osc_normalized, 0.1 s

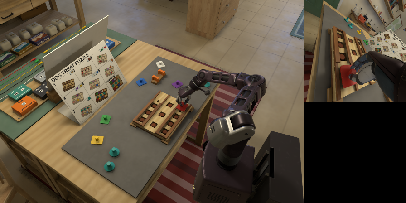R 257 -492 81, 6 0 -100, 84 55 5, 11, tips 13 28 104, 20 51 106, 6 51 105, -9 35 47, -18 35 43. Base. Camera 115 467 1120, 22 -65 -73, -95 -32 0

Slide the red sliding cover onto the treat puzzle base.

[-0.006, 0.004, -0.019, -0.001, -0.015, 0.004, 1.00, 0.000, 0.000, 0.000, 0.000, 0.000, 0.000, 0.000, 0.000, 0.000, 0.000, 0.000, 0.000, 0.000, 0.000, 0.000, 0.000, 0.000, 0.000]
